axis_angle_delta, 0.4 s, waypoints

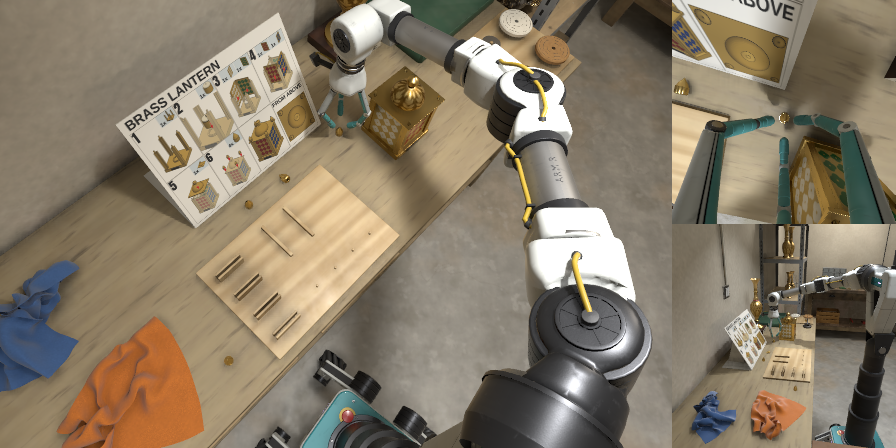R 554 -569 843, 0 0 -100, -34 -94 0, 33, tips 0 -23 200, 20 12 200, -20 12 200. Base. Camera 231 21 1808, 16 -34 -93, -80 -60 9

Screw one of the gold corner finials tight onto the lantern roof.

position: -0.1 -0.1 -5.0; rotation: -0.22 -0.97 0.02 0.2; gripper: 3.4; thumb: 0.0 0.0 0.0; index: 0.0 0.0 0.0; middle: 0.0 0.0 0.0
base: 0.0 0.0 0.0
